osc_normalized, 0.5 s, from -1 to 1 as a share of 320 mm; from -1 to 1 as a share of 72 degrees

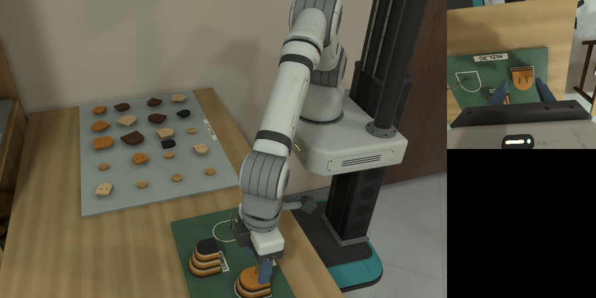R 443 537 77, 0 0 -100, -5 100 0, 59. Base. Camera 630 1005 709, -20 -79 -58, -97 25 0

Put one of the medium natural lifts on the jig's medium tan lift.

[0.082, -0.411, 0.072, -0.001, -0.003, -0.276, -0.08, 0.000, 0.000, 0.000]
